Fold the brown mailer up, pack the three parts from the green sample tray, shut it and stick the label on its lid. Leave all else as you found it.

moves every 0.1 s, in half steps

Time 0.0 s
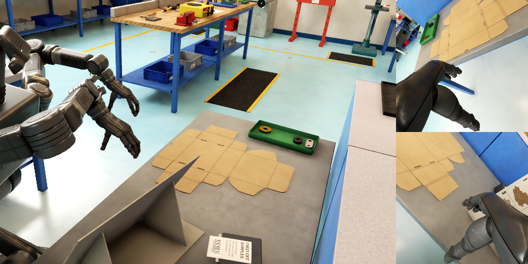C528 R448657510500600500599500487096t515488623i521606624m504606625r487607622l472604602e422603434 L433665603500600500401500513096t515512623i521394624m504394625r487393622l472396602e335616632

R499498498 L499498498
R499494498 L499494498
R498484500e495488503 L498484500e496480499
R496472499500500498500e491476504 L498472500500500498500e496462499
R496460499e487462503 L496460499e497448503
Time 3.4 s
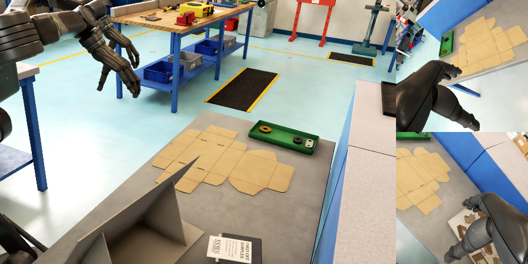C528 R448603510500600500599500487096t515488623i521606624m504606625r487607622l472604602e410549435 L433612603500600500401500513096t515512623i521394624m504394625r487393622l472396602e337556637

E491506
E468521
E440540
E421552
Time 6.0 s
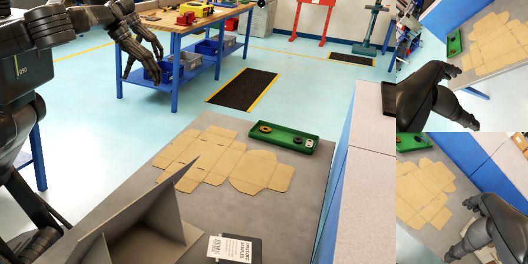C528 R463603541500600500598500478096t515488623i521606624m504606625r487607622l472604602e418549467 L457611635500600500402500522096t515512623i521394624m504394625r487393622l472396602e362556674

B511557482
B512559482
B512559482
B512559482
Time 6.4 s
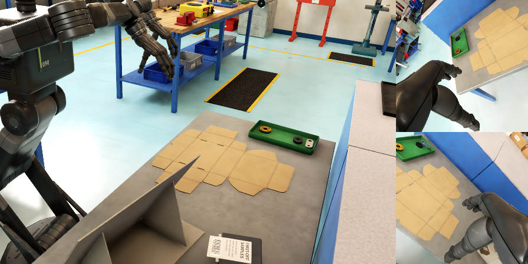C528 R474603559500600500596500473096t515488623i521606624m504606625r487607622l472604602e424549487 L472612653500600500404500527096t515512623i521394624m504394625r487393622l472396602e380556697

B512559481
L499496496 B512559482
B512558482
B512556483
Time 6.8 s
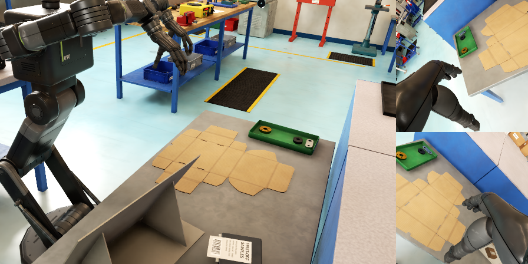C528 R485603575500600500595500468096t515488623i521606624m504606625r487607622l472604602e431549506 L488611670500600500405500532096t515512623i521394624m504394625r487393622l472396602e398556718

R499498496 B511555483
B510551484
B510548485
B509545486
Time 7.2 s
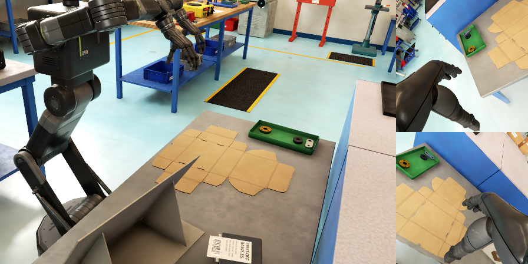C528 R495603589500600500593500464096t515488623i521606624m504606625r487607622l472604602e439549523 L503611683500600500407500536096t515512623i521394624m504394625r487393622l472396602e416555737

B508542487
B507538489
B507533490
B506528491
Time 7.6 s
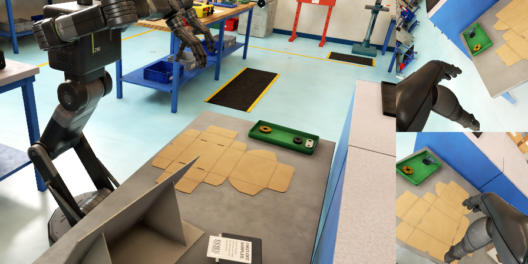C528 R503603599500600499592500460096t515488623i521606624m504606625r487607622l472604602e445549535 L514612693500600499408500540096t515512623i521394624m504394625r487393622l472396602e430555750

B505523493
B503518495
B502512496
B501507498
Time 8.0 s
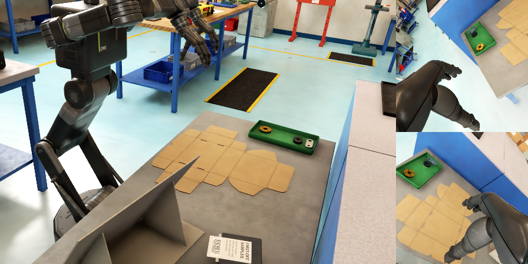C528 R507603603500600500591500459096t515488623i521606624m504606625r487607622l472604602e448549541 L519611697500600500409500541096t515512623i521394624m504394625r487393622l472396602e437555756

hold
hold
hold
hold
